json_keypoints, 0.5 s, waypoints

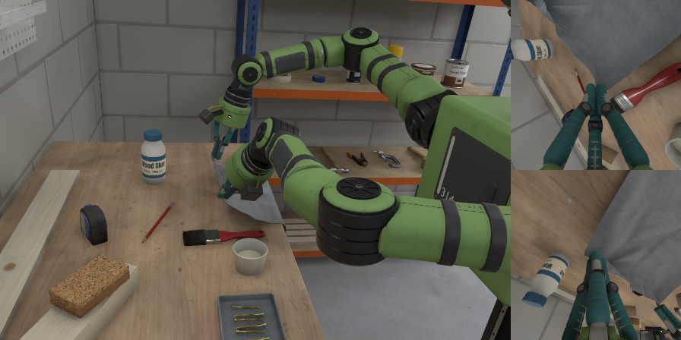R 465 -506 88, 26 -3 -96, -93 25 -26, 4. L 467 -294 89, 33 -55 -77, -83 21 -51, 4. Camera 558 530 538, -17 -89 -43, -99 15 7
{"right": {"points": [434.0, -502.0, 204.0, 476.7, -509.0, 91.4, 454.0, -502.8, 85.0]}, "left": {"points": [427.2, -228.4, 180.5, 457.3, -291.9, 82.5, 476.9, -296.9, 94.6]}}

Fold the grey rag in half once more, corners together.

{"right": {"points": [503.6, -496.6, 160.0, 552.2, -506.0, 50.2, 532.8, -500.9, 43.2]}, "left": {"points": [493.0, -226.4, 129.4, 538.5, -291.3, 38.8, 553.8, -294.7, 51.1]}}
